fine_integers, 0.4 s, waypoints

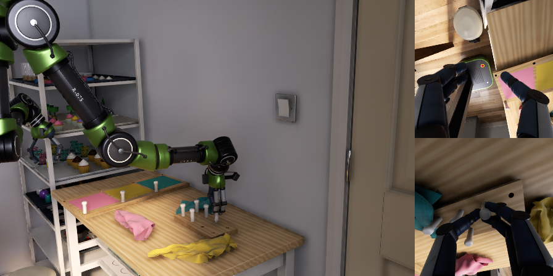R 610 -256 839, -1 0 -100, -27 -96 0, 0, tips 0 -11 144, 12 10 146, -12 1 145. L 242 400 961, 0 0 -100, 94 -35 0, 60, tips 0 39 145, 12 -38 146, -12 -37 146. Base. Camera -204 -1303 1383, 59 78 -21, 80 -60 -3
61007,-25586,83919,31100,-4213,-131,0,0,-1098,14389,1151,1009,14592,-1152,150,14459,24157,40023,96130,-25794,-17882,-18,5954,0,3910,14507,1152,-3762,14649,-1151,-3745,14622,0,0,0

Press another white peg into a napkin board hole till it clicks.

61060,-25568,86754,31103,-4216,-155,0,0,-598,14189,1151,209,14292,-1151,204,14436,24167,40017,96128,-25795,-17881,-18,5991,0,3936,14509,1151,-3795,14653,-1152,-3708,14620,-7,3,2
